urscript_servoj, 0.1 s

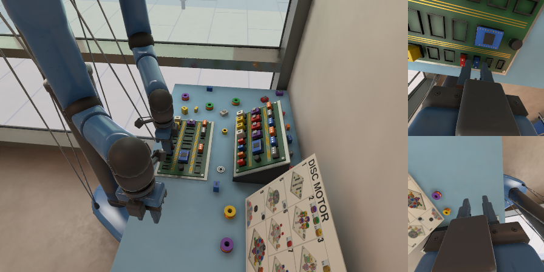R joints 40 -5 116 0 -112 51, 323 -419 189, 0 0 -100, -100 1 0, 30. L joints -60 -2 88 0 -86 64, 255 -80 51, 1 -1 -100, 8 -100 1, 25. Torso joints 830. Base. Camera 513 -674 761, -14 69 -72, 98 19 0
servoj([0.6948, -0.0810, 2.0302, -0.0015, -1.9483, 0.8815]) # right
rq_move(174) # right
servoj([-1.0399, -0.0286, 1.5399, -0.0037, -1.5026, 1.1214]) # left
rq_move(187) # left
set_torso([0.830])
set_base([0.000, 0.000, 0.0000])

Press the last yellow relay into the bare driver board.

servoj([-1.0411, -0.0318, 1.5737, -0.0036, -1.5354, 1.1227]) # left
set_base([0.000, 0.000, -0.0006])
